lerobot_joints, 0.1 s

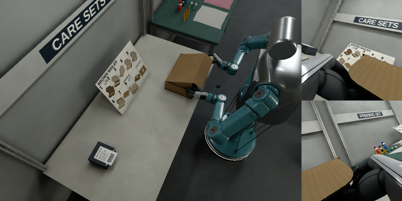R joints 39 40 -85 125 -57 -93 158, 469 -137 100, 87 41 -26, 48 -82 32, 11, tips 18 35 124, 22 66 127, 4 57 126. L joints 45 44 -90 125 -53 -91 164, 480 150 96, 85 -45 -26, -51 -80 -32, 9, tips 18 -37 123, 15 -64 126, 3 -58 125. Torso joints 257. Base. Camera 378 986 1228, 22 -48 -85, -90 -43 0
{"right_j1.pos": 38.5, "right_j2.pos": 39.9, "right_j3.pos": -84.7, "right_j4.pos": 125.0, "right_j5.pos": -56.9, "right_j6.pos": -93.2, "right_j7.pos": 157.8, "right_grip.pos": 12, "right_thumb_x.pos": 17.6, "right_thumb_y.pos": 35.0, "right_thumb_z.pos": 124.4, "right_index_x.pos": 21.6, "right_index_y.pos": 65.7, "right_index_z.pos": 127.1, "right_middle_x.pos": 4.4, "right_middle_y.pos": 56.9, "right_middle_z.pos": 125.8, "left_j1.pos": 44.9, "left_j2.pos": 44.1, "left_j3.pos": -90.1, "left_j4.pos": 124.5, "left_j5.pos": -53.4, "left_j6.pos": -91.4, "left_j7.pos": 163.5, "left_grip.pos": 10, "left_thumb_x.pos": 18.4, "left_thumb_y.pos": -37.0, "left_thumb_z.pos": 122.9, "left_index_x.pos": 15.5, "left_index_y.pos": -64.3, "left_index_z.pos": 126.3, "left_middle_x.pos": 3.2, "left_middle_y.pos": -58.2, "left_middle_z.pos": 124.9, "t1.pos": 257.0, "forward.pos": 0.0, "left.pos": 0.0, "turn_left.pos": 0.0}

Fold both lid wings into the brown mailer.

{"right_j1.pos": 34.9, "right_j2.pos": 41.2, "right_j3.pos": -84.4, "right_j4.pos": 127.5, "right_j5.pos": -60.1, "right_j6.pos": -93.9, "right_j7.pos": 156.5, "right_grip.pos": 30, "right_thumb_x.pos": 16.3, "right_thumb_y.pos": 26.4, "right_thumb_z.pos": 124.4, "right_index_x.pos": 20.6, "right_index_y.pos": 71.0, "right_index_z.pos": 124.2, "right_middle_x.pos": 4.4, "right_middle_y.pos": 70.2, "right_middle_z.pos": 125.3, "left_j1.pos": 43.2, "left_j2.pos": 44.5, "left_j3.pos": -90.6, "left_j4.pos": 125.5, "left_j5.pos": -55.1, "left_j6.pos": -92.3, "left_j7.pos": 163.1, "left_grip.pos": 30, "left_thumb_x.pos": 16.6, "left_thumb_y.pos": -27.1, "left_thumb_z.pos": 123.9, "left_index_x.pos": 19.6, "left_index_y.pos": -71.4, "left_index_z.pos": 124.4, "left_middle_x.pos": 4.2, "left_middle_y.pos": -71.1, "left_middle_z.pos": 124.9, "t1.pos": 258.1, "forward.pos": 0.0, "left.pos": 0.1, "turn_left.pos": 0.0}
